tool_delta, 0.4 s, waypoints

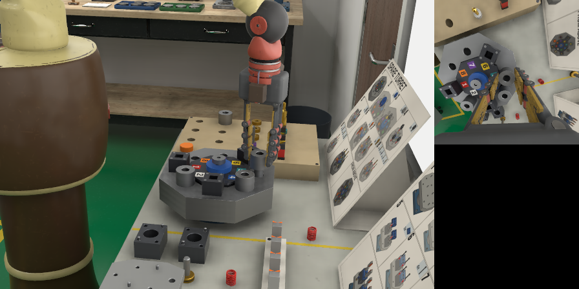R 100 480 1042, 0 100 0, 92 0 -38, 39. Base. Camera 572, 1 41 91, 100 -2 0

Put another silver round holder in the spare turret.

R500501522499500500510
